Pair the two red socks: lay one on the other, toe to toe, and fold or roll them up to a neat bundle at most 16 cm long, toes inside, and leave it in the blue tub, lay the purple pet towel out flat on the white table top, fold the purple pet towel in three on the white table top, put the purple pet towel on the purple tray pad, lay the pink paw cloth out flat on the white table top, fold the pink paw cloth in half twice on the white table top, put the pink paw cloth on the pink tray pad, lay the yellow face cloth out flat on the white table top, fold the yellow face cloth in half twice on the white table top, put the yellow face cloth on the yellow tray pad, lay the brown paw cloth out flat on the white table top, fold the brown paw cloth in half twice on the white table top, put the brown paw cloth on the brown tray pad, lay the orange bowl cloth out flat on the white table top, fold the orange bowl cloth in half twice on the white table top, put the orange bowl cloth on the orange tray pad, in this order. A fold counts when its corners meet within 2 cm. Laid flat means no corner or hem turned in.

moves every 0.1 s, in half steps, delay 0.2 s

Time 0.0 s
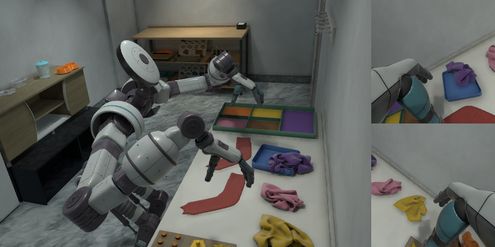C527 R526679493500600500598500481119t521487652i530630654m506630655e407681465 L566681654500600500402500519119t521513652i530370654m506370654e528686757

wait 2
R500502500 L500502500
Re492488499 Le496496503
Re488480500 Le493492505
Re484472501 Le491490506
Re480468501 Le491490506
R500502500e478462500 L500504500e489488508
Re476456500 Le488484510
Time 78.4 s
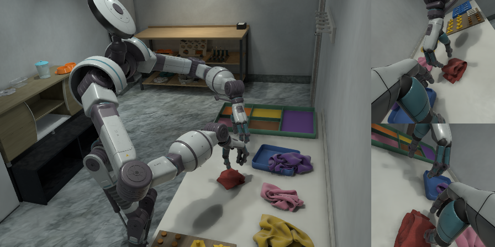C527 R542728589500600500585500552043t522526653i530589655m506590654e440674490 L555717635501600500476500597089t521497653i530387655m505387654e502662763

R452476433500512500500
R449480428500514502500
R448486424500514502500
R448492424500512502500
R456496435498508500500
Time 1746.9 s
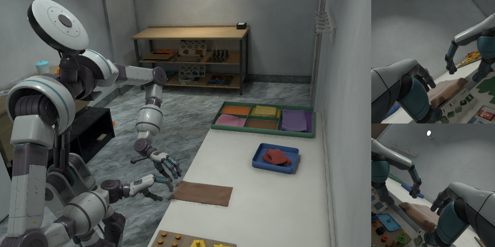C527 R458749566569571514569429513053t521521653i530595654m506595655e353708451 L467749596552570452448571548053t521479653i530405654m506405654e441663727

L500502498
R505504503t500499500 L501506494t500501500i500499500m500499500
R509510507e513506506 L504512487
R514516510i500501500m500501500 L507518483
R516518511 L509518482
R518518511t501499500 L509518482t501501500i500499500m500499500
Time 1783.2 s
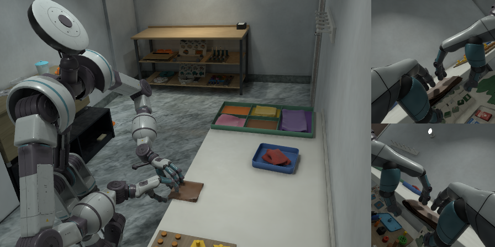C527 R464753569569571513570430513062t521517653i530599655m506599654e364710453 L469754588551571452448570548062t521483653i530401655m506401655e417682730

R525504492t500502500i500499500m500498500 L523502494t500499500i500501500m500501500
R515494493t500504500i500497500m500499500 L517492495t501496500i500502500
R506488497t500501500i500498500m500499500 L508488499t500498500i500501500
R500486500t500501500m500499500 L500486502i500501500
R500486500t500504500i500497500m500497500 L498486502t500495500i500504500m500503500
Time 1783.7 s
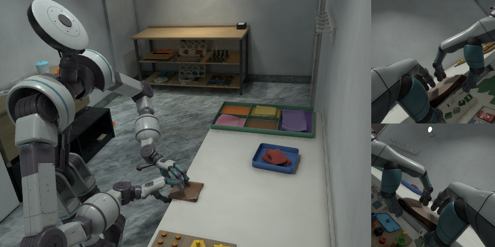C527 R470754568569571513570430513059t521519653i530597655m506598654e368709453 L475754586551571452447570548059t521481653i530403655m506401655e419683728

R498486498t500501500i500498500m500499500 L498486502t500497500i500503500
R498488498t500504500i500495500m500496500 L500488502t500496500i500505500m500505500
R496488499t500504500i500495500m500495500 L498488502t500496500i500504500m500505500
R496490499i500494500 L498490502i500505500m500505500
R496490499t500504500i500494500m500495500e505494493 L499490504t500496500i500505500m500505500e505492503
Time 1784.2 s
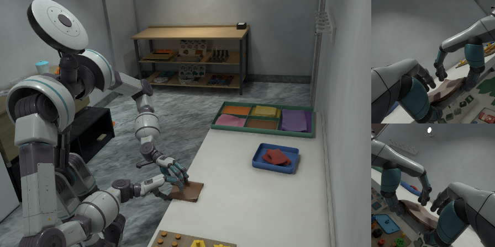C527 R469750568569571513570430513051t521522653i530592655m506594654e368708452 L475750587551571452447570548049t522477653i530408655m506407655e419681729

R498490498t500505500i500494500m500495500 L499490504t500496500i500505500m500505500
R499492496i500494500m500495500 L498490502t500496500i500505500m500505500
R499492496t500505500i500495500m500495500 L500492502t500495500i500505500m500505500
R500494498t500504500i500495500m500495500 L502494502t500496500i500505500m500505500
R502494498t500506500i500495500m500494500 L502496502t500494500i500505500m500505500
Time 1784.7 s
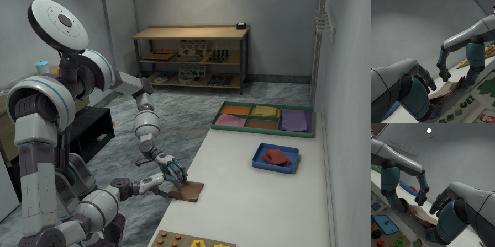C527 R469747567569571513570430513036t522528653i530583655m506586654e368707451 L475748588551571452447570548036t522471653i530415655m506414655e419679730

Rt500508500i500494500m500495500 L502498502i500505500m500505500
R502498498t500506500i500494500m500494500 L502498502t499494500i500505500m500505500
R500500498t500505500i500494500m500495500 L503500504i500505500m500505500
R497500496t499505500i500494500m500495500 L501502504t500495500i500505500m500505500
R496502499t499505500i500493500m500495500 L499502504t500495500i500505500m500505500
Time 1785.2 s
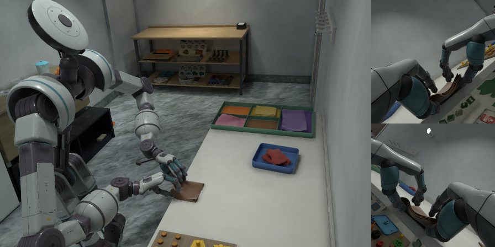C527 R469746566569571513570430513019t522537653i530575655m506578655e368706450 L475747588551571452447570548021t521463653i530423655m506422655e419679731

R496504499t500505500i500493500m500495500 L496502503t500495500i500506500m500505500
Rt500505500i500493500m500495500 L496502503t500495500i500506500m500505500
Rt500505500i500493499m500495500 Lt500495500i500506500m500505500
R500500500t500506500i500493499m500495500 L500502502t500495500i500506500m500505500
Rt500507499m500494499 Lt500494500i500507500m500506500
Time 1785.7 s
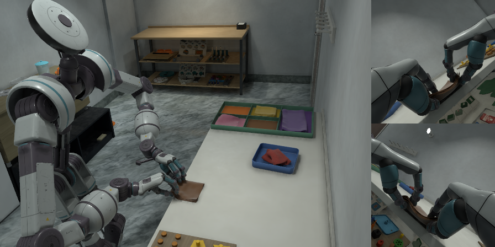C527 R468747566569571513570430513005t521543654i530566656m506570655e367706450 L475748589551571452447570548006t522457654i530431655m506430655e419678731

Rt500503499i500496499m500494500 Lt500493500i500508499m500506500
Rm500494500 L500500500t500496499m500507499
Rm500494500 Lt500492498m500504499
Rt500510498i499493498m500499499 Lt501485496i499509497m501506497
Rt500515496i499490496m501498497 Lt501480494i499510496m501506497
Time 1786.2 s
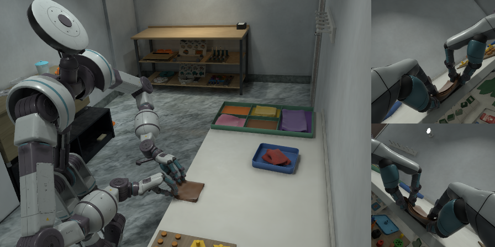C527 R468747566569571513570430513003t522541655i530566656m505564656e367706450 L475748589551571452447570548003t521458655i530436655m505435656e419678731

Rt501519495i499487496m501497497 Lt501478494i499512496
Rt501519494
Lt501480494
hold
hold
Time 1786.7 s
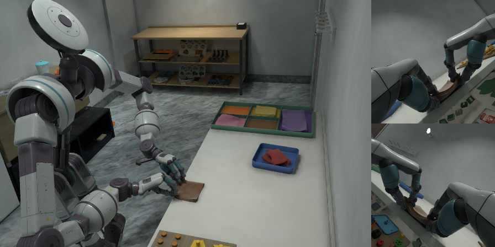C527 R468747566569571513570430513002t522543654i530566656m506566655e367706450 L475748589551571452447570548001t522456655i531435656m506434656e419678731

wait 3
R502494498 L504492499
R508484497 L508484499
R513474496 L514474498
R515468493 L516468497
R517464491e516484487 L520462497
R517460491 L520460497
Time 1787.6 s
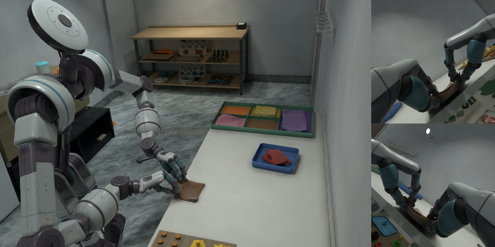C527 R470742565569571513570430513002t522543654i530566656m506566655e369705449 L477743589551571452447570548001t522456655i531435656m506434656e420676732

R519458491 L520458497e515480504
R519460493 L520458497
R521458492 L522458496
R521458492 L522458496
R519458493e522482488 L522458496
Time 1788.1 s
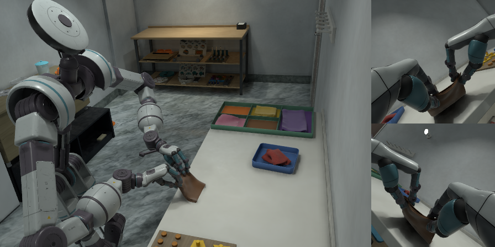C527 R475732564569571513570430513002t522543654i530566656m506566655e373702446 L482732587551571451447570548001t522456655i531435656m506434656e423672733

R519458493 L522458496
R521456492 L522458496
R521456492 L521458494
R519456493 L521456494e518480501
R517456493 L518458497
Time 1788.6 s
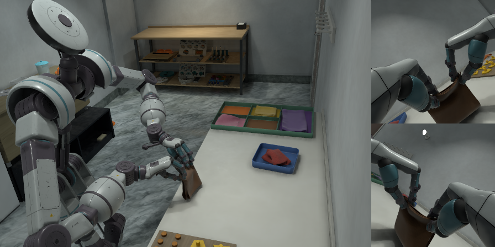C527 R481721562569571514570430513002t522543654i530566656m506566655e378698444 L488721586551571451447570548001t522456655i531435656m506434656e426668734

R517456493e525480490 L518458497
R515456493 L518456497
R513458494 L516456497
R511462494 L512462498
R510466496 L510468500
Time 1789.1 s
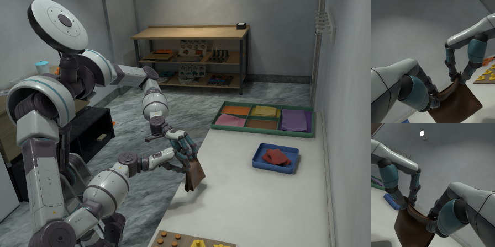C527 R485709561569571514570430513002t522543654i530566656m506566655e384694442 L492710585551571451447570548001t522456655i531435656m506434656e430663734

R508476497 L508476501
R504488497
hold
L500500502
hold
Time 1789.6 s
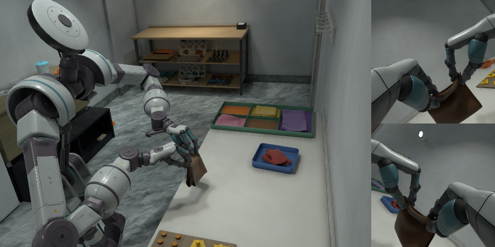C527 R486704560569571514570430513002t522543654i530566656m506566655e386693442 L493705584551571451447570548001t522456655i531435656m506434656e431661734

hold
B500501500
B500503500
B500506500
B501509500
B501512500
R502500500 B501516500
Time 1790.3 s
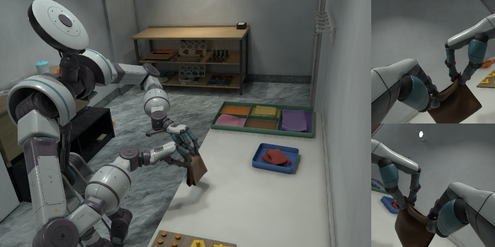C527 R487704562569571514570429513002t522543654i530566656m506566655e387693444 L494705586551571451447570548001t522456655i531435656m506434656e431661737

B501519500
B501521500
B501523500
B501526500
B501528499
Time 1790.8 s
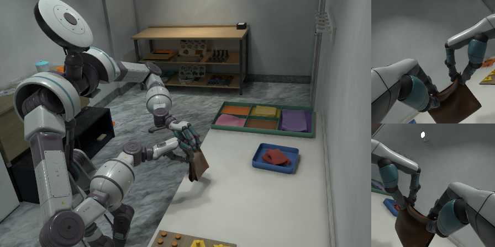C527 R489704572569571514570430513002t522543654i530566656m506566655e389693454 L496705596551571451447570548001t522456655i531435656m506434656e434661746

B501531499
B502533500
B502535500
B502536500
B502537500
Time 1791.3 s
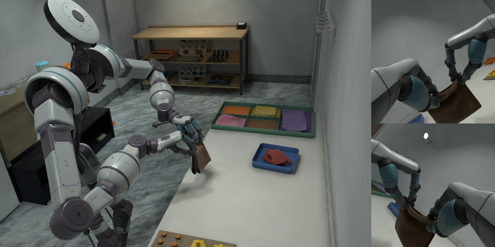C527 R493704588569571514570430513002t522543654i530566656m506566655e393693470 L500705612551571451448570548001t522456655i531435656m506434656e438661762

B502538500
B502539500
B502540500
B502541500
B502541499
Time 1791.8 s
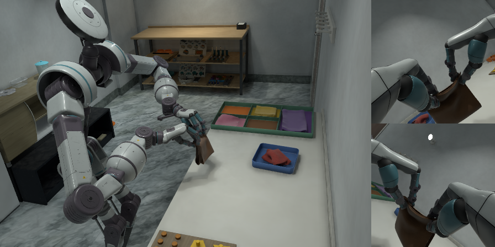C527 R498704608569571514570430513002t522543654i530566656m506566655e398693489 L505705631551571451448570548001t522456655i531435656m506434656e443661782

B502541499
B502541500
B502541500
B502540500
B501538500
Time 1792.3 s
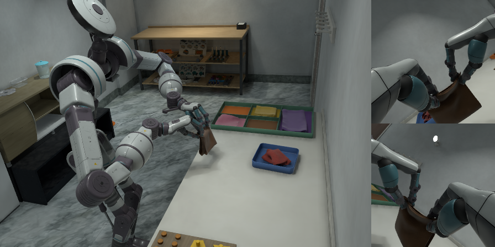C527 R503704629569571513570430513002t522543654i530566656m506566655e403693511 L510705652551571451448570548001t522456655i531435656m506434656e448661803

B501537500
B502536500
B502534500
B502532500
B501531500
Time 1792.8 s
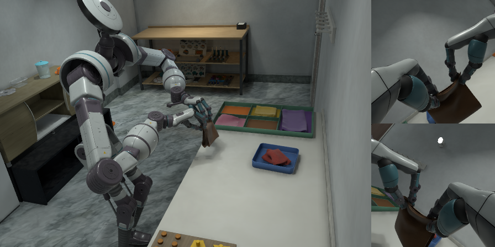C527 R508704647569571513570430513002t522543654i530566656m506566655e407693529 L515705671551571451448570548001t522456655i531435656m506434656e453661822

B501529500
B501526500
B501523499
B501521499
B501518500
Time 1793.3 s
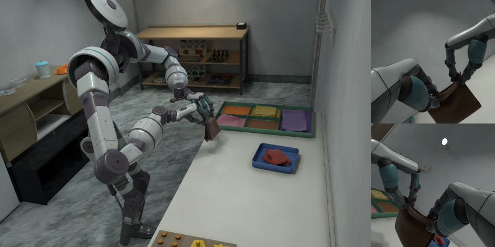C527 R511704662569571513570430513002t522543654i530566656m506566655e411693544 L518705686551571451448570548001t522456655i531435656m506434656e456661836

B501515500
B501512500
B501509500
B500506500
B500503500
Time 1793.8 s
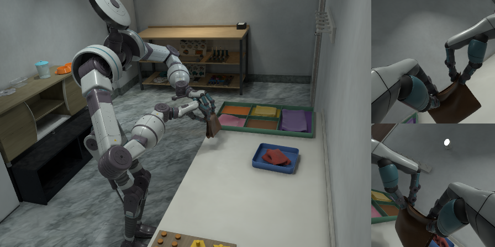C527 R513704669569571513570430513002t522543654i530566656m506566655e412693550 L520705692550571451448570548001t522456655i531435656m506434656e458661842

hold
hold
hold
hold
hold
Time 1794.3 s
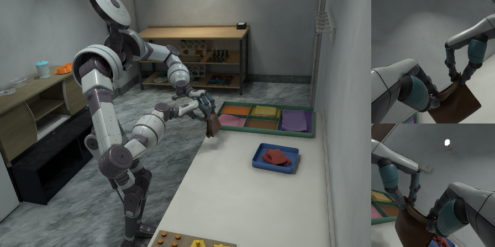C527 R513704669569571513570430513002t522543654i530566656m506566655e413693551 L520705693550571451448570548001t522456655i531435656m506434656e458661844

R500500500 L500500500
R500500500 L500500500
hold
hold
hold
R512500510 L512500512
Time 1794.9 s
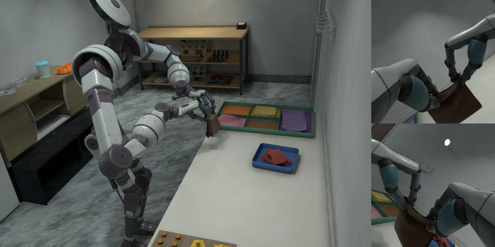C527 R514704669569571513570430513002t522543654i530566656m506566655e413693552 L520705693551571451448570548001t522456655i531435656m506434656e458661844

R526500520 L526500522
R540500532 L543500535500502500500
R550500540500502500500e554522541 L554500543
R561500546 L561498548
R567498547500502500500 L566498549500502500500
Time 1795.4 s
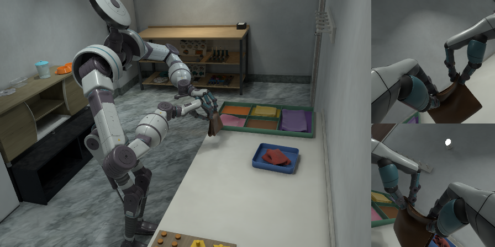C527 R520704674569571513570429513002t522543654i530566656m506566655e420697558 L527705698550571451448570549001t522456655i531435656m506434656e456657846

R569498545500502500500e562516554 L569498547
R569498545 L573498546
R568500543500502500500 L573498544500502498500e501490504
R570500540500502500500e558506551 L572500542
R571500536 L572498538
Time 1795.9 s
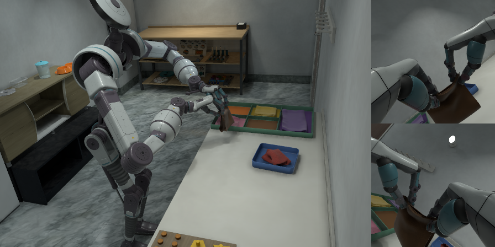C527 R537704686570571512570429511002t522543654i530566656m506566655e437701572 L544704710550571450449570549001t522456655i531435656m506434656e455653848

R573496534500502498500 L573496536
R571502532e549496546 L573500534502502500500
R573500532500502500500 L575498532
R574500528 L574498528
R572502526e544490543 L574502526500500498500
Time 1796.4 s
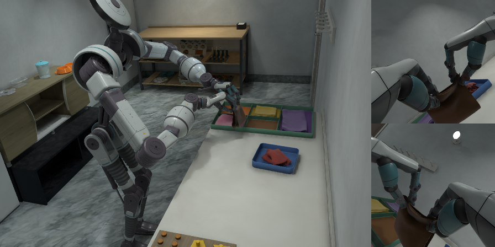C527 R556704695570571510570429510002t522543654i530566656m506566655e450701585 L563704719549571450450570551001t522456655i531435656m506434656e456657846

R573500524 L575500523500500498500
R577500521500500498500e543484539 L576504525
R579504521 L579502523
R582504518 L579508521e522556451
R584506516500500500500 L582504516
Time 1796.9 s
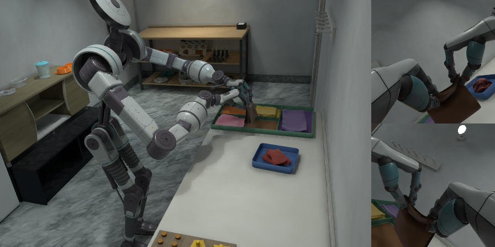C527 R576705702570571510570429510002t522543654i530566656m506566655e461698596 L583704726549571449451571551001t522456655i531435656m506434656e458674837

R584506514e540480542 L582504514
R579510512 L579508512
R579510510 L577510511
R576510507e532478541 L577508509
R572514504 L572512506
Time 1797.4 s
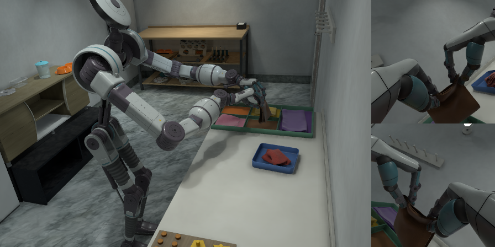C527 R597707706570571509570429510002t522543654i530566656m506566655e471693608 L604707729549571449451571551001t522456655i531435656m506434656e468685823

R565522499 L565524501
R554536497 L557534500
R542536497e511498530 L544534498
R530528497 L530528499
R514516500 L516514501
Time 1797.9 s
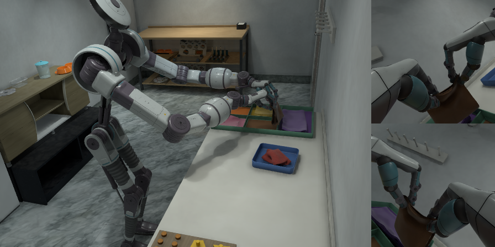C527 R614713707570571510570430510002t522543654i530566656m506566655e476690618 L621713730549571449451571551001t522456655i531435656m506434656e478690807

R504506499
hold
hold
hold
hold
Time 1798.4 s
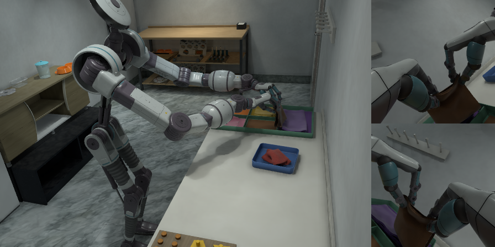C527 R617715707570571510570429510002t522543654i530566656m506566655e477690619 L624715730549571449451571551001t522456655i531435656m506434656e480690805

L500500500
hold
hold
R498500498500498500500 L494500501500498500500
R496500499500494500500 L490500502500494500500
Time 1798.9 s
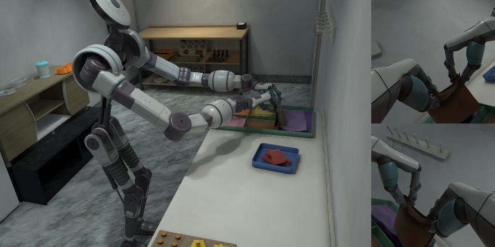C527 R617715707570571510570429510002t522543654i530566656m506566655e477690619 L624715730549571449451571551001t522456655i531435656m506434656e480690805

R494500499500490500500 L485502505500490500500e479504522
R492500499500488500500 L481500505500488500500
R492502499500488500500 L478502504500488500500
R492504499500486500500 L478504504500486500500
R494506499500484500500 L480504503500484500500
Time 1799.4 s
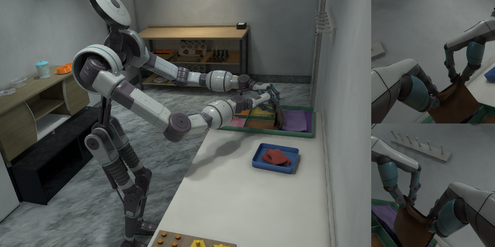C527 R616716707569571515569429515002t522543654i530566656m506566655e476690615 L621716731553571453447571547001t522456655i531435656m506434656e475690811

R493506497500484500500 L480506502502486500500
R493506497500484500500 L481502497502486500500
R494508499500484502500 L480506500500486500500
R498514498500486502500 L480512503498486498500
R498522498500486500500 L481526505500488500500e517444525
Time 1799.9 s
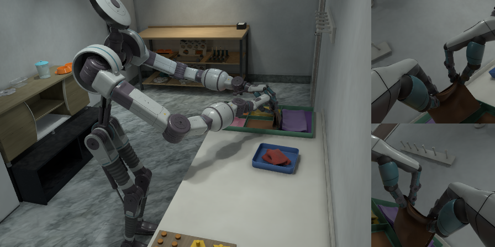C527 R614717707567570524566429524002t522543654i530566656m506566655e476688610 L616716731559571461441571540001t522456655i531435656m506434656e475676823

R496528501500488500500 L485530507502490502500
R496526501500492500500 L491526508502492502500
R496524501 L492528503500498500500
R492526501500502500500 L494526503500502500500
R489524506500506500500 L493524505500506500500e481534493
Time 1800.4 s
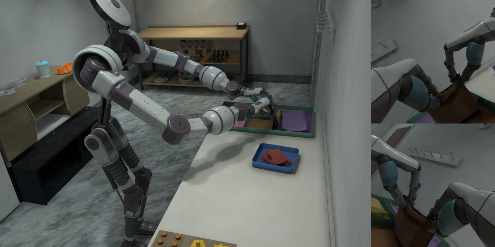C527 R613723708564571530564429530002t522543654i530566656m506565655e474691610 L612723733562571467438571534001t522456655i531435656m506434656e476670826

R485520509500508500500e484520513 L494516509500508500500
R481514509500510500500 L490518512500510500500e482524499
R479514510500510500500 L488516512500510500500
R481510507500508500500 L490510510502508500500
R487502506500506500500 L493504507
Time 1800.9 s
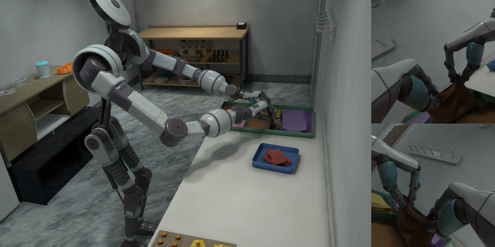C527 R609728709566571526566429526002t522543654i530566656m506565655e470697613 L610728734560570462440571537001t522456655i531435656m506434656e472676826

L495502505500502502500
R496502501
hold
hold
hold
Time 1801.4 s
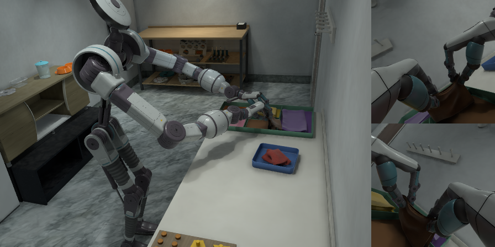C527 R607729710566571524567429524002t522543654i530566656m506565655e469698614 L608729735559571461441571539001t522456655i531435656m506434656e473673827

R504496497500498500500 L502494500500498500500
R505492495500496500500 L504490499500496500500e489516496
R509488494498492500500 L503488495500494498500e491518495
R513488492498490500500 L503486493500490498500
R514490489500488500500 L502488489500490500500
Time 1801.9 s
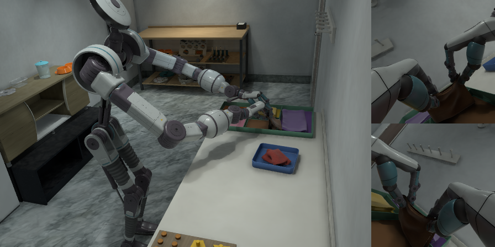C527 R608728710566571526566429526002t522543654i530566656m506565655e470696613 L609727735560570462440571537001t522456655i531435656m506434656e472675827

R516486489500488500500 L505488491502488500500
R518486489500486500500 L506486491502486500500
R518490489500486500500 L505494493500486502500
R516494489500486500500 L505496491500486500500
R516494489500486500500 L505496491502488500500
